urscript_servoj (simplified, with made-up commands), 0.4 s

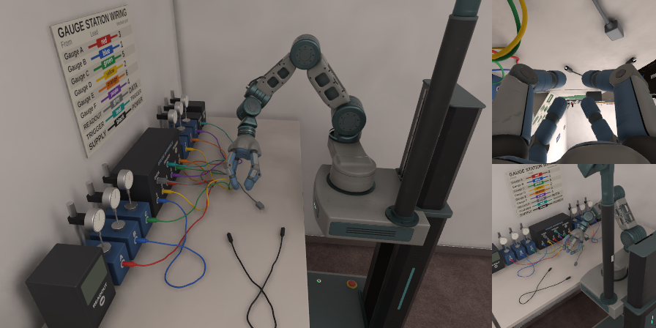R joints 85 -83 30 115 -56 24 -107, 412 78 955, -1 76 -65, -69 47 55, 36, tips 0 -27 157, 28 0 158, 0 27 157, -27 0 157. Torso joints 593. Base. Camera 287 956 1566, 11 -85 -52, -99 -13 0
servoj([1.4913, -1.4430, 0.5320, 2.0027, -0.9788, 0.4201, -1.8718])
rq_move(198)
set_thumb([0.000, -0.027, 0.157])
set_index([0.028, 0.000, 0.158])
set_middle([0.000, 0.027, 0.157])
set_ring([-0.027, 0.000, 0.157])
set_torso([0.593])
set_base([0.000, 0.000, 0.0000])

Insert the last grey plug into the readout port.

servoj([1.3745, -1.3626, 0.7296, 1.7729, -1.1504, 0.7887, -2.0977])
set_middle([0.000, 0.027, 0.158])
set_ring([-0.027, 0.000, 0.158])
set_torso([0.594])
set_base([0.000, 0.000, -0.0001])
